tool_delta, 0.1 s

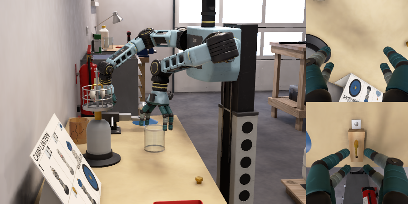R -253 525 2226, -1 98 21, -100 1 -9, 26, tips 19 -21 131, 19 21 131, -19 21 131, -19 -21 131. L 10 447 1584, -10 99 -14, 79 0 -61, 99, tips 19 58 131, 19 -57 131, -19 -57 132, -19 57 131. Base. Camera 614, 0 22 98, 100 0 0

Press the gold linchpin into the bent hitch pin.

R506500527499500500501t500500500i500500500m500501500r500500500 L500500500500500500499t500499500i500501500r500500500 B500500500
